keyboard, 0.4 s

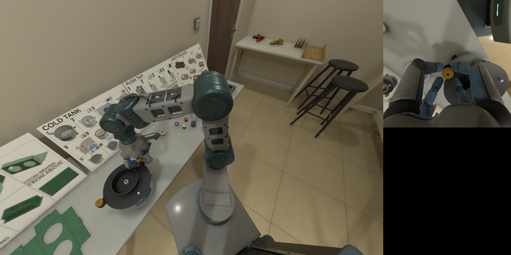R -229 542 266, 0 100 -1, -47 -1 -88, 33, tips 0 -25 157, 26 0 158, 0 26 158, -26 0 158. Base. Camera 679, 0 77 64, 100 0 0

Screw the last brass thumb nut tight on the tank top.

> q45
